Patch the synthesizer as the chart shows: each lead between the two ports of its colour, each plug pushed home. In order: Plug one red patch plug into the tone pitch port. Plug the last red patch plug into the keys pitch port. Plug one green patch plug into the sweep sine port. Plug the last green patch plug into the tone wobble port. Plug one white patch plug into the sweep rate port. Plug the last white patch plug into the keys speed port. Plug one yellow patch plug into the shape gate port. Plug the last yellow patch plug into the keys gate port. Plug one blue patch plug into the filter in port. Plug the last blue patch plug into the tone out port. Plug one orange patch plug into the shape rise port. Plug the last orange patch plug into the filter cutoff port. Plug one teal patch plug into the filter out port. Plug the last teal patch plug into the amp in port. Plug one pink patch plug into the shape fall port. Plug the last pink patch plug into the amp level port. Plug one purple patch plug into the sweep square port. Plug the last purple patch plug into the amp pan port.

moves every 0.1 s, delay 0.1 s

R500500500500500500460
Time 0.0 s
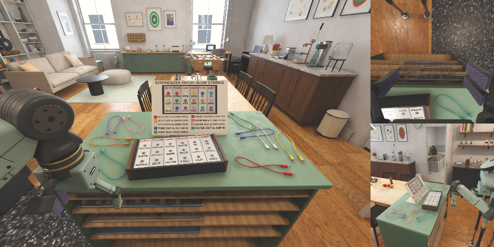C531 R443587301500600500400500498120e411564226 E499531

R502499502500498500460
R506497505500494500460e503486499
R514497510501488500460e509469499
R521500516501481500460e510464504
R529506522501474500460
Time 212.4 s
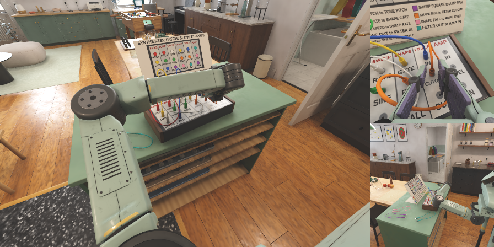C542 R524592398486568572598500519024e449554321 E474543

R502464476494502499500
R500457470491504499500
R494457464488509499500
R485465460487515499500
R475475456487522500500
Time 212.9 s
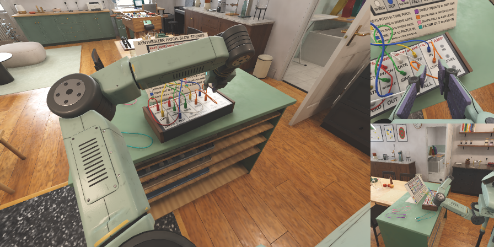C542 R523572383494578562600500510024e446546316 E474543

R465485455487527501500e456518472
R458493458488530502500e455529471
R451499463489532503500e458532469
R446503470490532504500e463521463
R441505476490532505500e468510459
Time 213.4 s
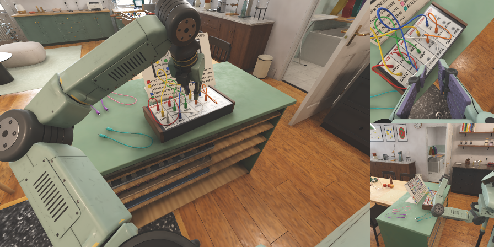C542 R502566361518589541591501459024e424555301 E474543

R439506483490530506500e474496457
R438507488491529507500e482488461
R436508492492530508500e488481463
R435510496494530508500e493480469
R436511501495530509500e497485481
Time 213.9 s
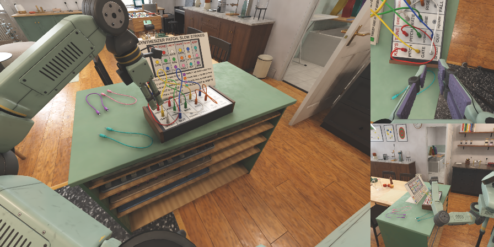C542 R469570354522596515555501417024e411553280 E474543

R438514505496530510500e501487491
R439518510497530511500e502493499
R440521514498531511500e503496504
R443525517499530511500e503498506
R447530519501528510500e501505507
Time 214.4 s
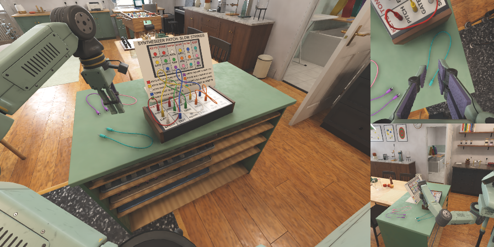C542 R437579359510599500503500400024e411549275 E474543

R454534518502524509500
R464535515502519508500
R476531511501513506500
R486523507501508504500
R494515504
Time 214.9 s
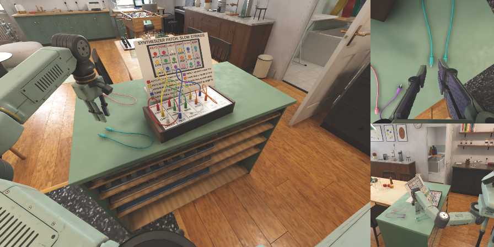C542 R417595366498600500468500405024e410554278 E474543

hold
hold
hold
R504508499
R507518498
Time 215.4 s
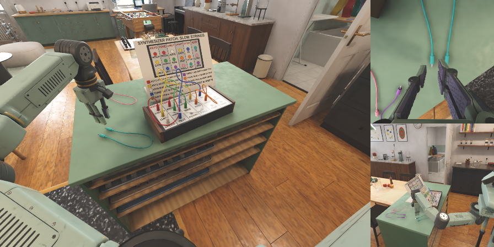C542 R416598366497600501466500406024e410556278 E474543

R509527497
R508530497
R505524498
R502515499
R501506500
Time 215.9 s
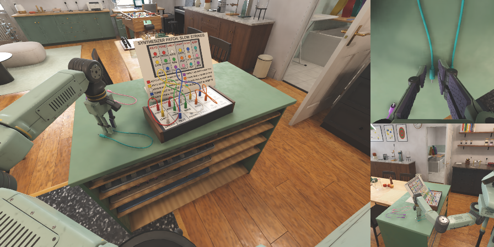C542 R420611365497600501466500406024e408562276 E474543

R500502500
hold
hold
R500500500500501500476
hold
hold
